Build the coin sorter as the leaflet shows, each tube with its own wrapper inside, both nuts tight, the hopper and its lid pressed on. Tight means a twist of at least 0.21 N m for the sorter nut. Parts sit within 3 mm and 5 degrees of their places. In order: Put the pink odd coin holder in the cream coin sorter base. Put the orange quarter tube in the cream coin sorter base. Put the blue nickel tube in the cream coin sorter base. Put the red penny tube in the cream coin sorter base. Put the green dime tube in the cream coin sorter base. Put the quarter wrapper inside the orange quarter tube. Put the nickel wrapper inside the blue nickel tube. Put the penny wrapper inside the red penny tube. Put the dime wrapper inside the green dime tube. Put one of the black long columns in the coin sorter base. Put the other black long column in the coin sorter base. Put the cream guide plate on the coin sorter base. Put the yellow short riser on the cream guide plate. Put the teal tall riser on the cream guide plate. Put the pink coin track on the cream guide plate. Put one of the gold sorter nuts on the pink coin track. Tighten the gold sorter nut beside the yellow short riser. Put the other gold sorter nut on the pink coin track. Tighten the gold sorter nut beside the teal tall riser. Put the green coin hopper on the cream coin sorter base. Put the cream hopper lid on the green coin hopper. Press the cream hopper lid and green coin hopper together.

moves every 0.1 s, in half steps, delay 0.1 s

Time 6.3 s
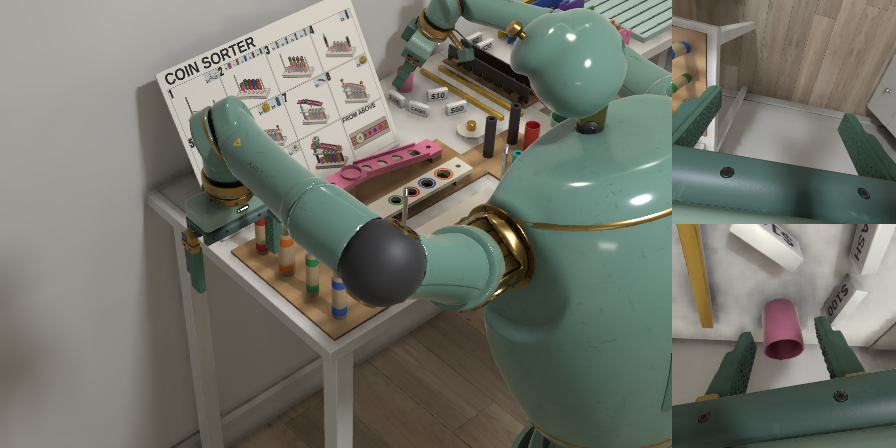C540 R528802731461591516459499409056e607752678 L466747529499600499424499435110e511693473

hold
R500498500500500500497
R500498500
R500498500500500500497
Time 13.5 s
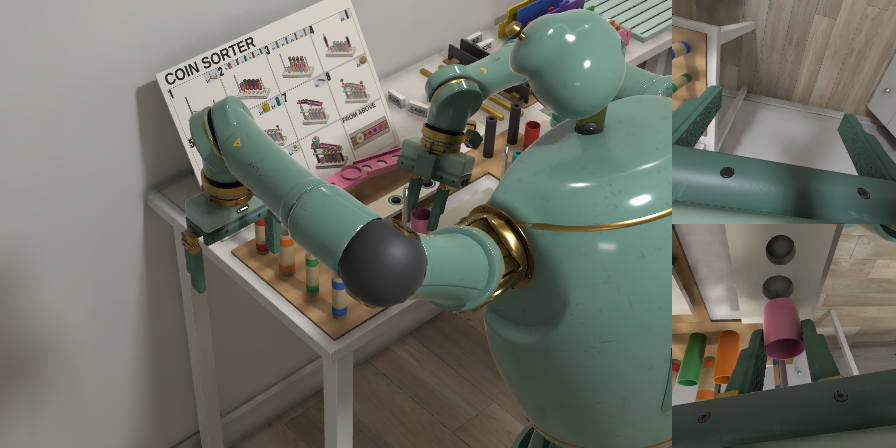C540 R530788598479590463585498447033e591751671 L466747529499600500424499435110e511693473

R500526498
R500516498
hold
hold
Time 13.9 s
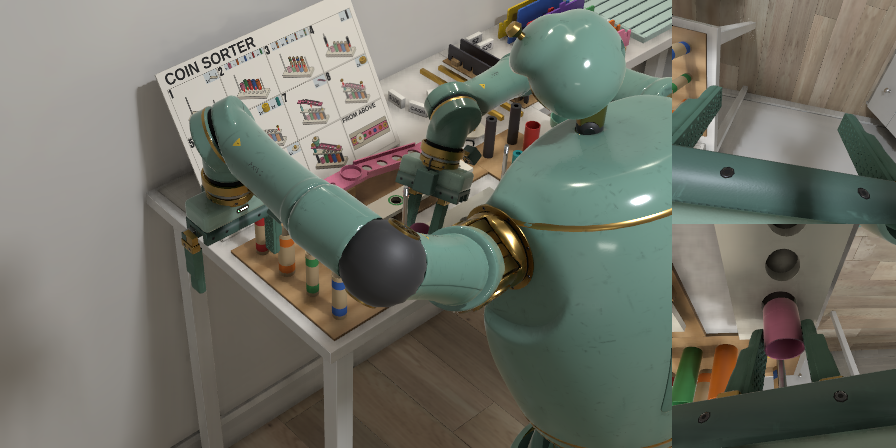C540 R530795598478590463585499447033e592755670 L466747529499600500424499435110e511693473

hold
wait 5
R502500500
R502504502
R500506502
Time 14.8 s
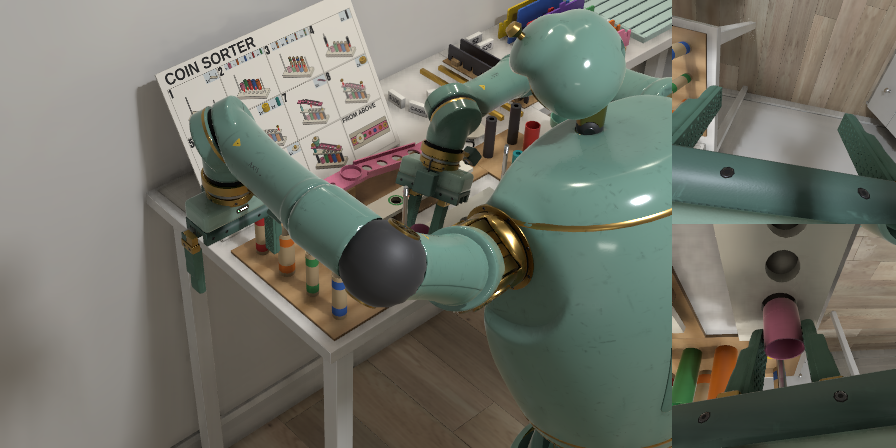C540 R530795598478590463585499447033e592755670 L466747529499600499424499435110e511693473

R500506500
R502508498
R500498498
hold
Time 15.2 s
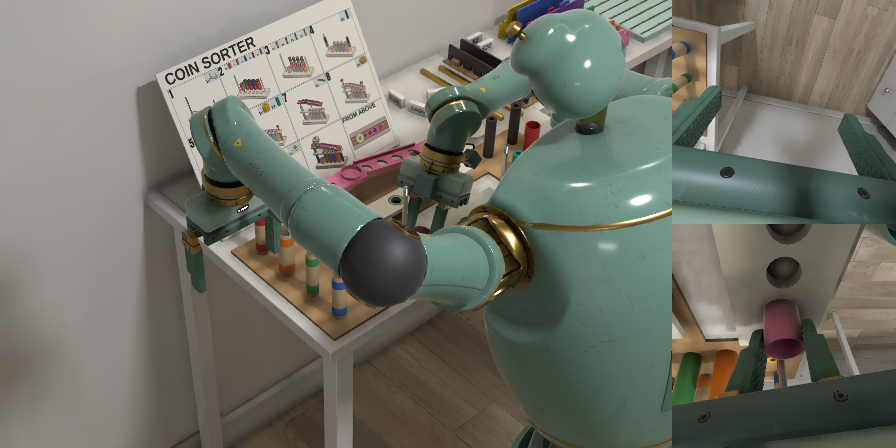C540 R530797598478590463585499447033e592756670 L466747529499600499424499435110e511693473

hold
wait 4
R502500500
R502500502
R502504502
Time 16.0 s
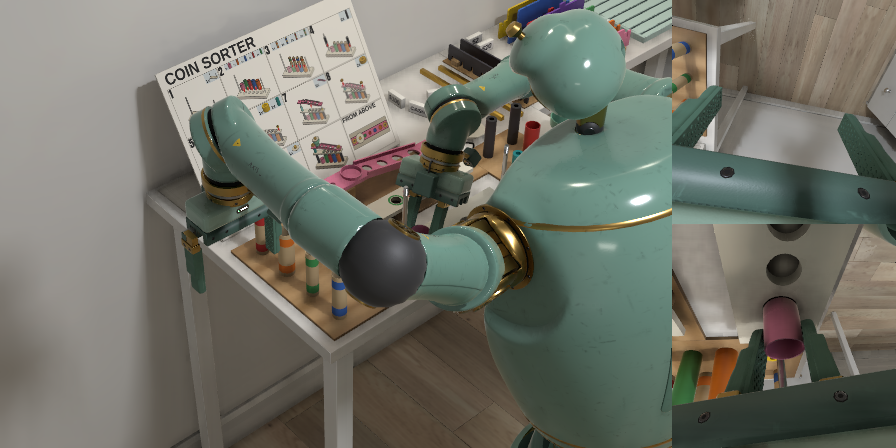C540 R530796598478590463585499447033e592756670 L466747529499600499424499435110e511693473

R502506500
R502506498
R502506498
R502506500
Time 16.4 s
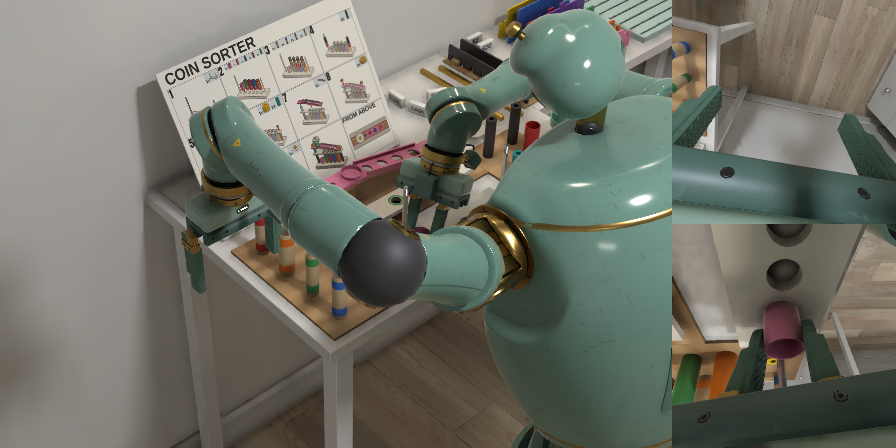C540 R530797598478590463585499447033e592757670 L466747529499600499424499435110e511693473

R502506500
R500506498
R500506498
R500506500
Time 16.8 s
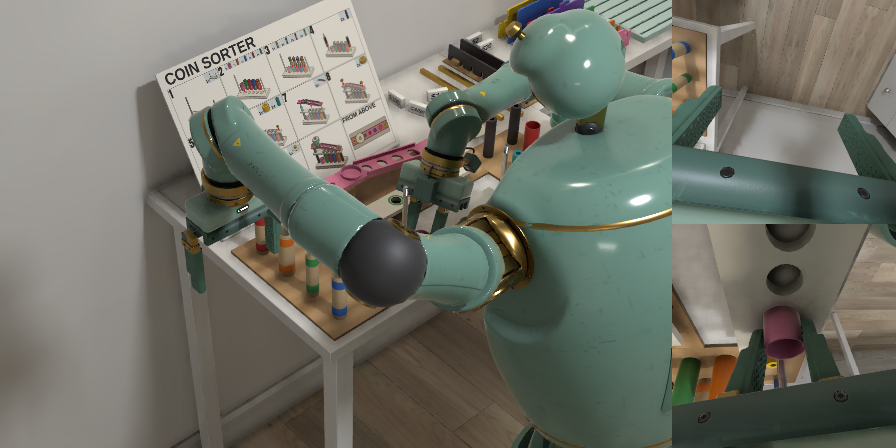C540 R530798598478590463585499447033e593757670 L466747529499600499424499435110e511693473

R502500500
hold
hold
hold
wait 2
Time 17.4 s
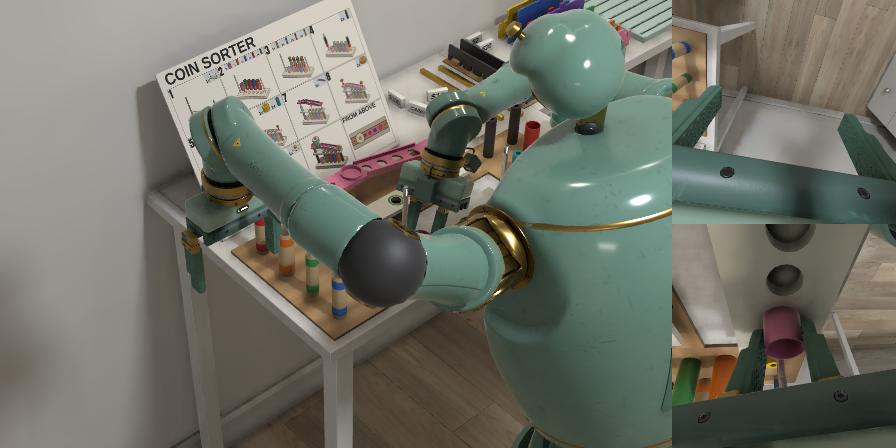C540 R530799598478590463585499447033e593758670 L466747529499600499424499435110e511693473

R500500500500500500518
hold
hold
hold
R502494500
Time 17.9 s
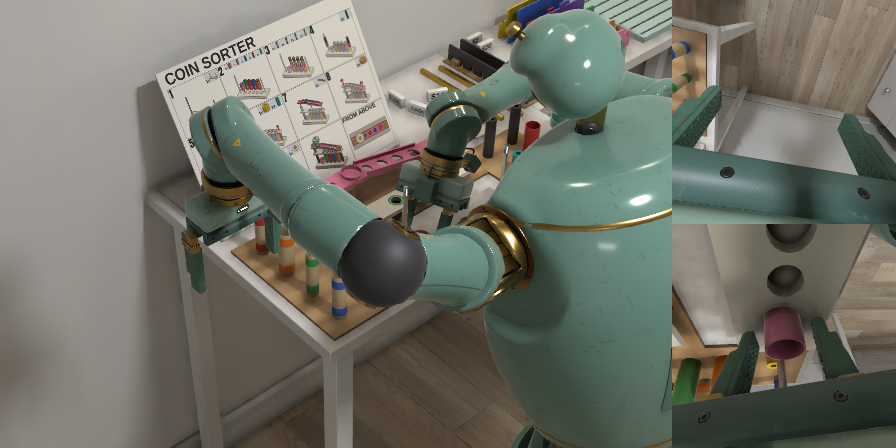C540 R530799598478590463585499447051e593758670 L466747529499600499424499435110e511693473

R504484504
R507470509
R512452517
R517438524
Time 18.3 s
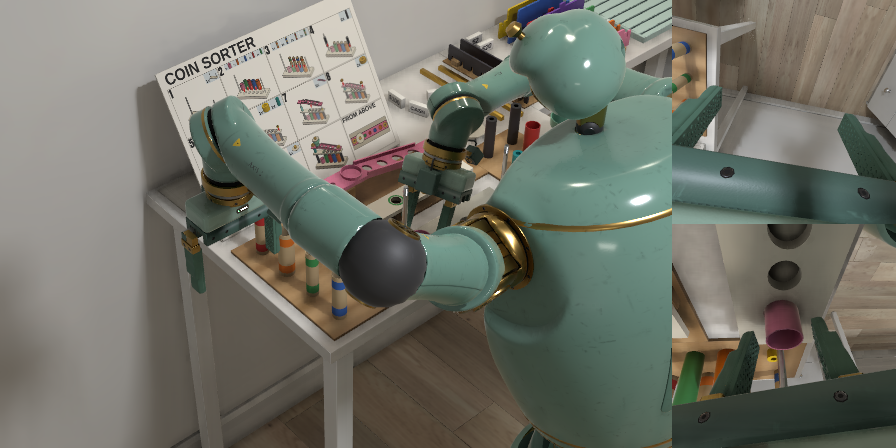C540 R531794600478590463585499447051e593756671 L466747529499600499424499435110e511693473

R519434528502502498500
R524438532504502496500
R533448541507504495500
R540458548509506493500
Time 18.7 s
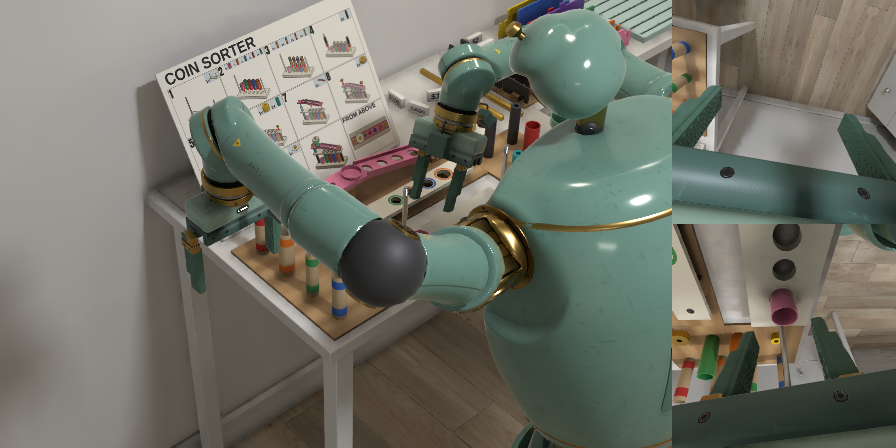C540 R536780606478591465584499446051e598747675 L466747529499600500424499435110e511693473

R544466553511508491500
R547468557513508490500
R547468557513508490500
R547468559513508488500
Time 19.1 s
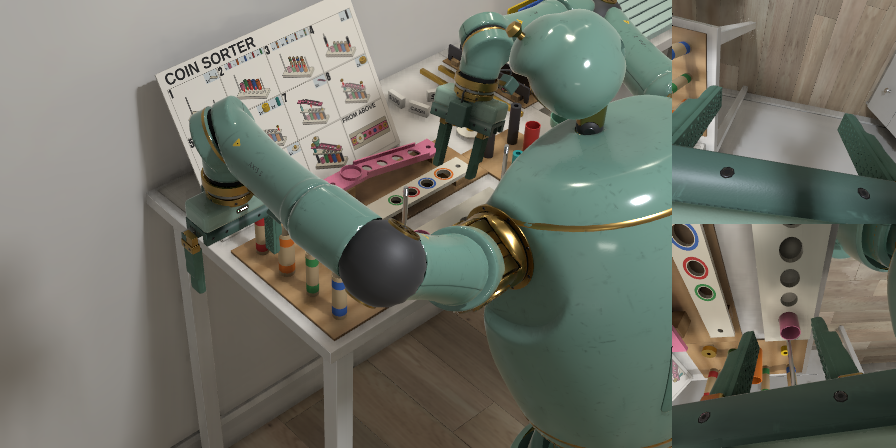C540 R546773618482595474581499441051e607738679 L466747529499600500424499435110e511693473

R547468559513510488500
R547470559513510490500
R549474559513508490500
R551482557511508491500
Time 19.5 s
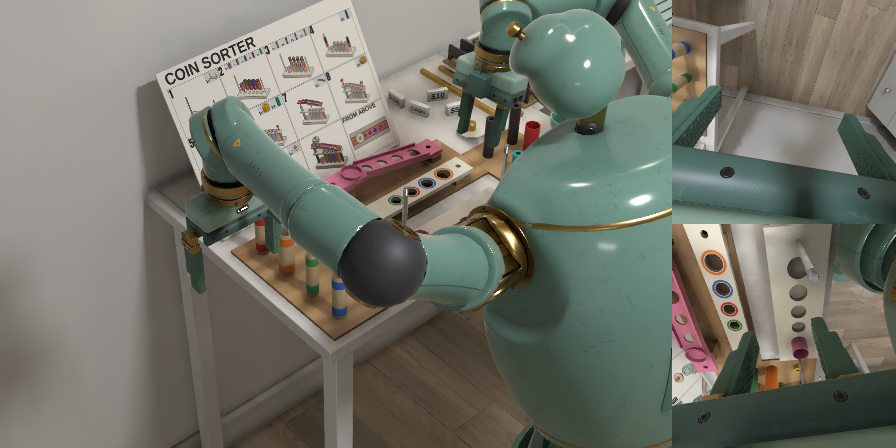C540 R556766631487598484576499435051e618730681 L466747529499600500424499435110e511693473

R554494550509508491500
R559508544509508491500
R565518541507506493500
R565526539505506493500
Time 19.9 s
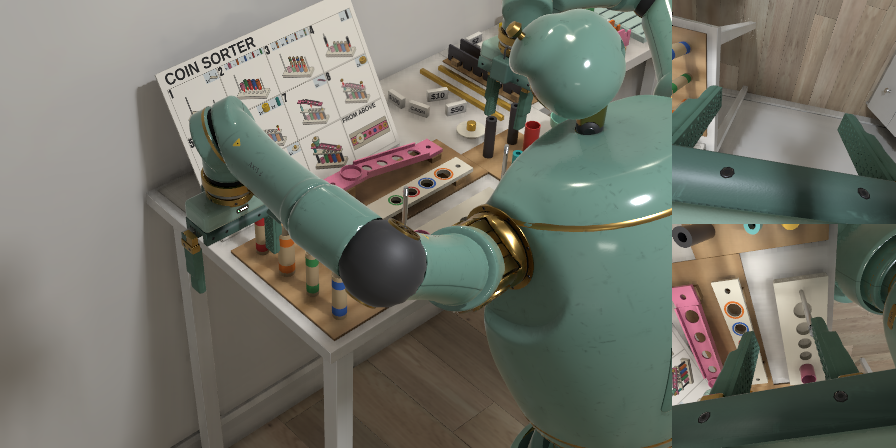C540 R568766642492599491572499431051e632727682 L466747529499600500424499435110e511694473

R567530537505506493500
R566530535507506493500
R566528535507506493500
R565526537505506493500
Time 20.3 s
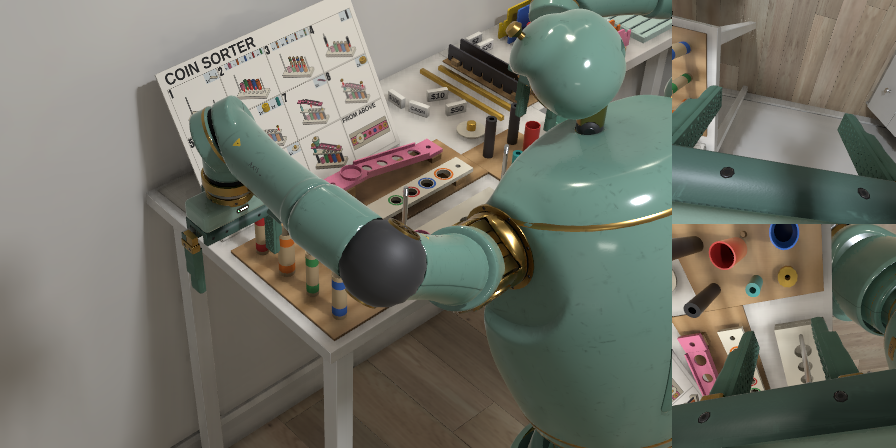C540 R583772650496600495569499428051e648730681 L466747529499600500424499435110e511694473

R562526535506506495500
R554522530506506495500
R539514522504504496500
R524508513
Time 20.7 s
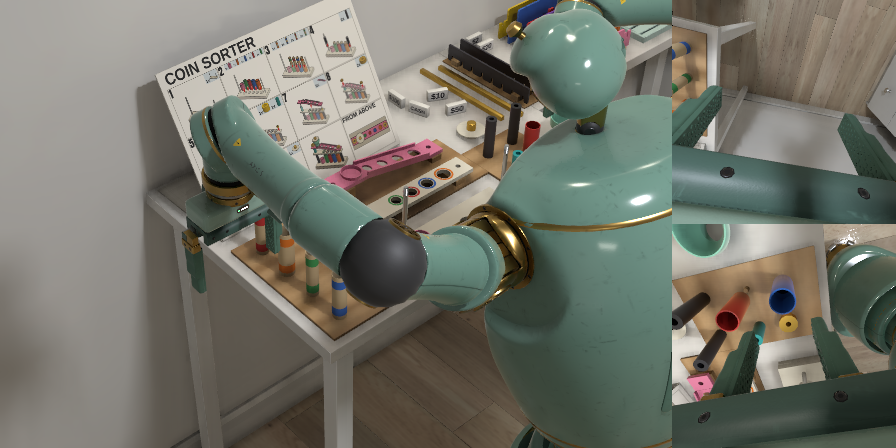C540 R595777657499600499566500425051e663734677 L466747529499600500424499435110e511694473

R511504505502502498500
hold
hold
hold
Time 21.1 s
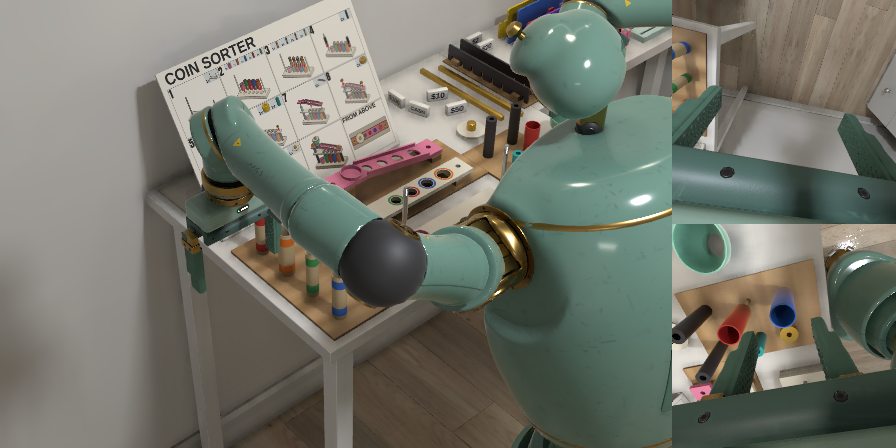C540 R597778658500600500565499424051e666735675 L466747529499600500424499435110e511693473

L500502498502500500500
L500510498506498497500
L502520500511498493500e486534479
L502530502515498490500e477552472
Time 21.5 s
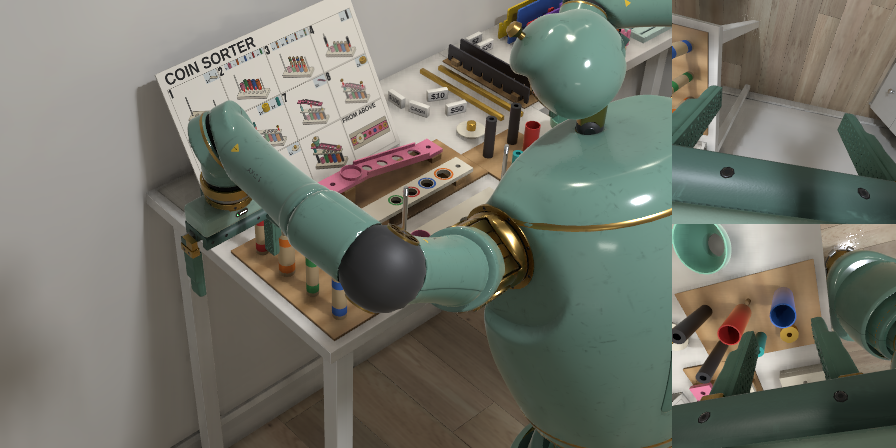C540 R597778658500600500565500424051e666734675 L466749529501600503425502434110e511695472

L501538508519498488500e471564471
L504544518521500486500e463574474
L508550531522504483500e456586481
L511552547522508481500e447594492
